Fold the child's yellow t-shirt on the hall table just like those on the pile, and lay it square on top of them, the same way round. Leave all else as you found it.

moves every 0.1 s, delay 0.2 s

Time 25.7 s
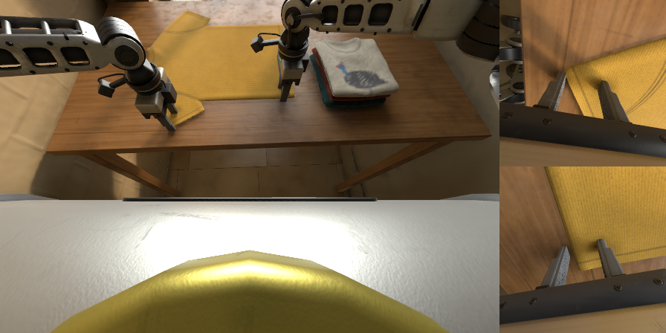C569 R524611356500600500497500600042e577534312 L442611331500600501496499600050e387533291 E500569

hold
hold
R500504499
R500505499
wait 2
R500505499499500500494 L500503500499500500494
hold
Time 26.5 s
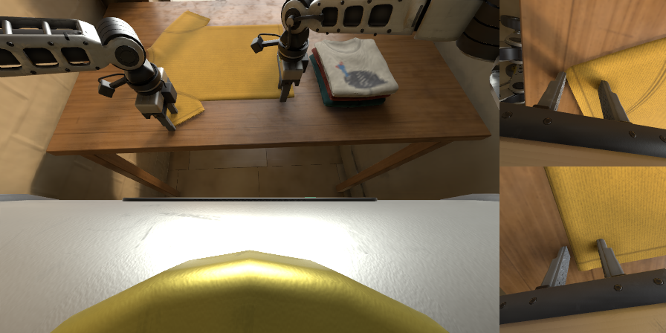C569 R524611356500600501497499600042e577534312 L442611331500600501496499600050e387533291 E500569

R500504499
hold
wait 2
R500504499499500500495 L500503500500500500494
hold
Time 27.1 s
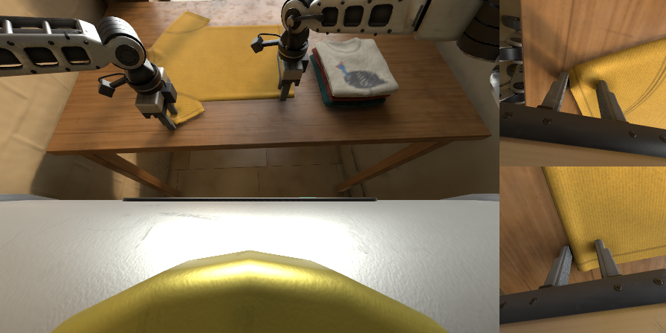C569 R524611356500600501497499600036e577534312 L442611331500600500496500600044e387533291 E500569

hold
hold
hold
hold
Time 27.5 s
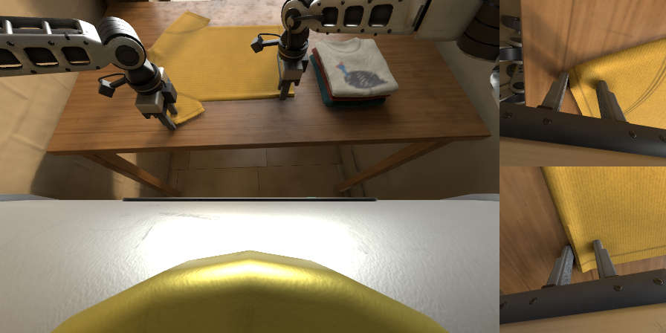C569 R524611356500600501497499600032e577534312 L442611331500600501496499600043e387533291 E500569

R500504498499500500495 L500503500500500500493
hold
hold
R501504499498500500497
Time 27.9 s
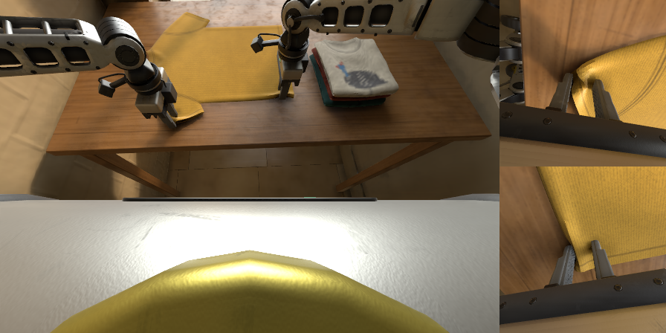C569 R524611356500600501497499600027e577534312 L443611331500600501496499600031e387533291 E500569

hold
hold
hold
R501504498499500499497 L499503500499500500494
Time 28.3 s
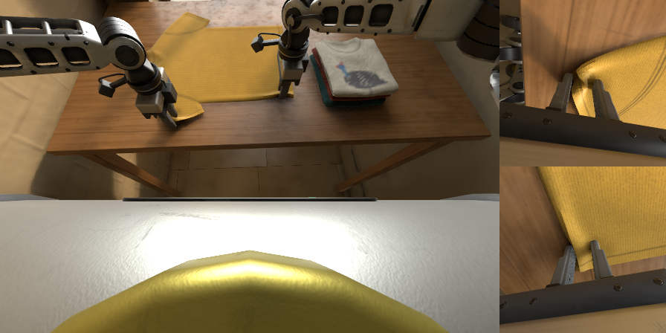C569 R524611356500600501497499600024e577534312 L443611331500600501496499600031e387533291 E500569

hold
hold
L500503499500500500497
hold
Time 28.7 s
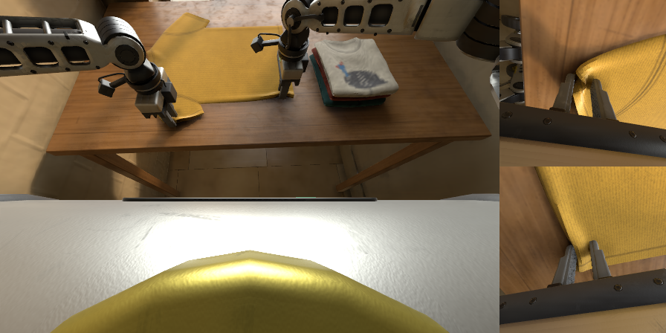C569 R524611356500600501497499600022e577534312 L442611331500600500496500600025e387533291 E500569

hold
hold
R500504499499500500494 L500503499499500500496
hold
L500503500500500500497
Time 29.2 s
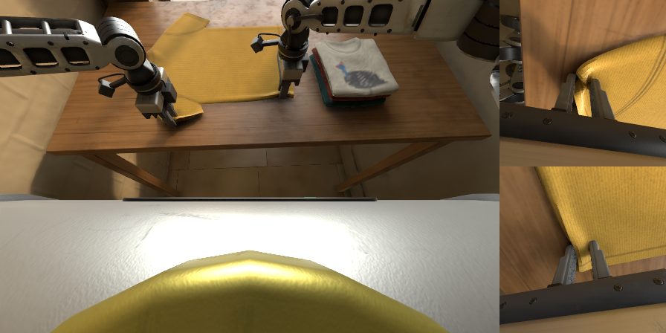C569 R524611356500600501497499600022e577534312 L442611331500600501496499600023e387533291 E500569

hold
R500504498499500500495 L499503500499500500496
hold
hold
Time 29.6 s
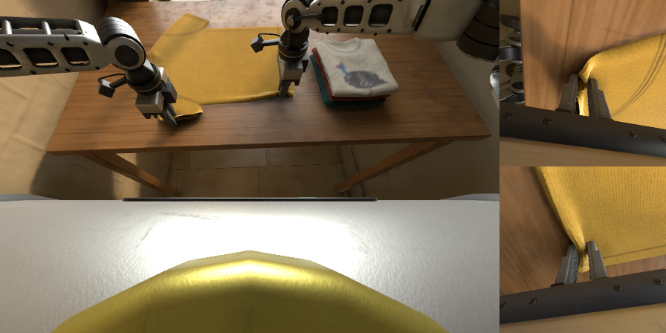C569 R524611356500600501497499600016e577534312 L443611331500600501496499600016e387533291 E500569

R501504499
R501504499499500500496 L500503499500500500496
hold
L500503499500500501497
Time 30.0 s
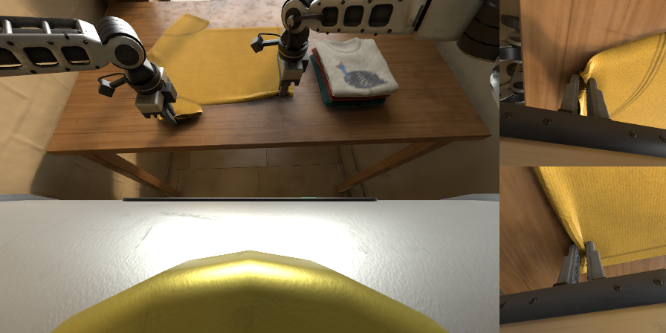C569 R524611356500600501497499600012e577534312 L442611331500600500496500600013e387533291 E500569

hold
L499503499499500500500
hold
R500503499
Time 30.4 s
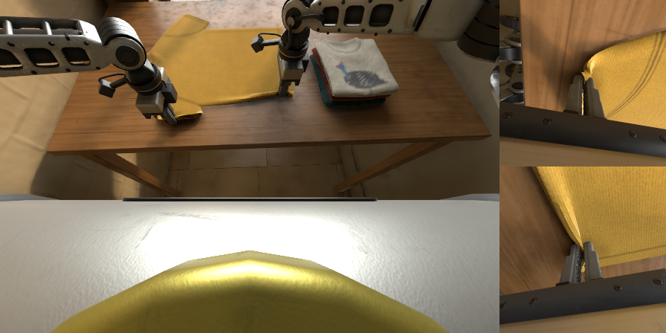C569 R524611356500600501497499600007e577534312 L443611331500600501496499600004e387533291 E500569

hold
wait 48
R500498497 L500498498
R500492495 L500493495
R500489491 L500489492
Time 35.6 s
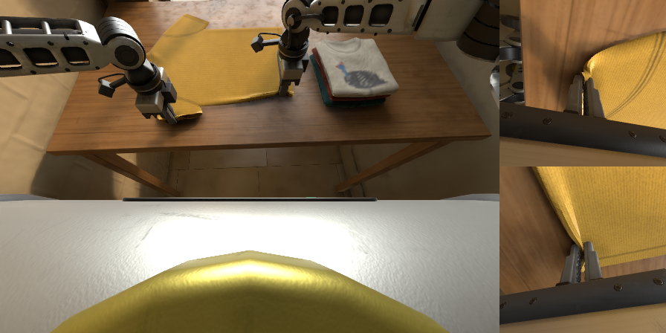C569 R524611356500600501497499600007e577534312 L442611331500600501496499600004e387533291 E500569

R500488487500500500495 L500487487
R501490482 L501489482e493493492
R501492477 L501492478e493495491
R501494473 L501495474e491495489
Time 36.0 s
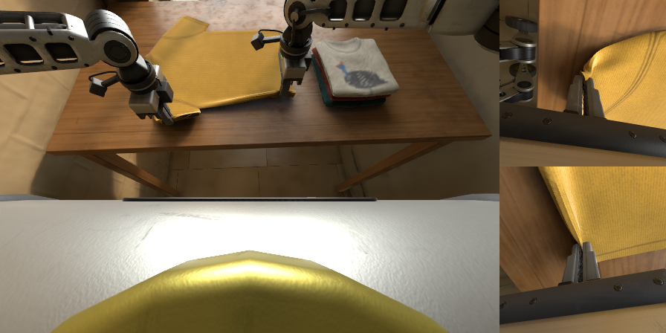C569 R524606351500600501497499600003e580531311 L443606326500600500496500600004e385531289 E500569

R501495471 L501496472e491498488
R501497470 L501497472
R501500470 L501500471
R502500470 L502501471
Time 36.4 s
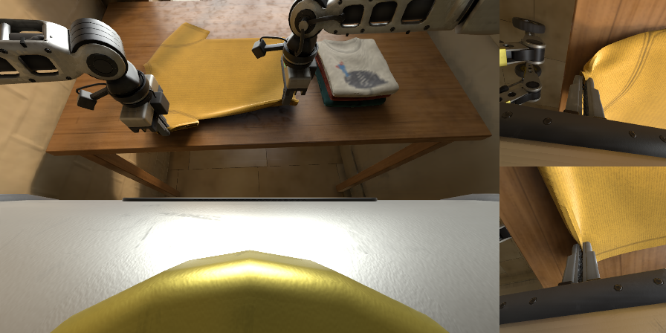C569 R524603340500600501497499600003e586529309 L443604315500600501496499600004e381529284 E500569

R503500470 L502500471
R503500472 L501500473
R502501475 L500500475
R501501480 L500501479
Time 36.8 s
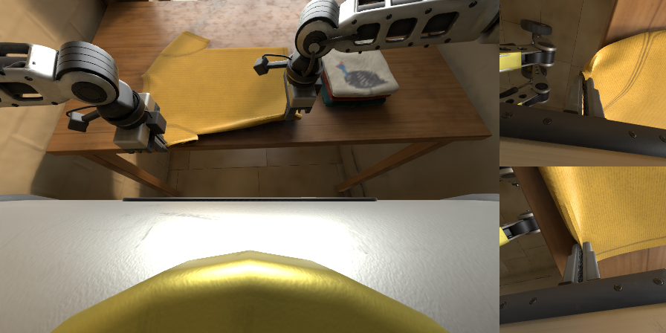C569 R525603327500600501497499600003e591528306 L444603303500600501496499600004e378530280 E500569

R501500483 L500501483
R501500487 L500500488
R500501491 L501500491
L501500495
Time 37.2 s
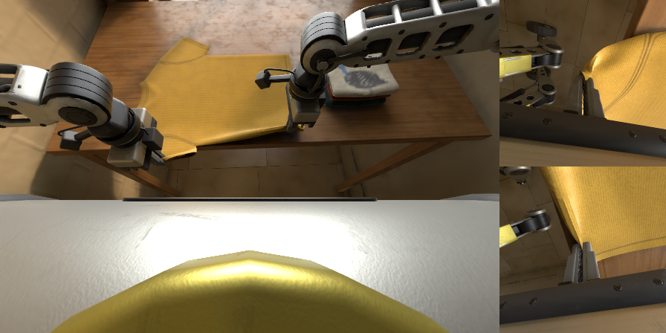C569 R526603318500600500497500600003e594528305 L444604295500600501496499600004e376531276 E500569

hold
R500500500
hold
hold
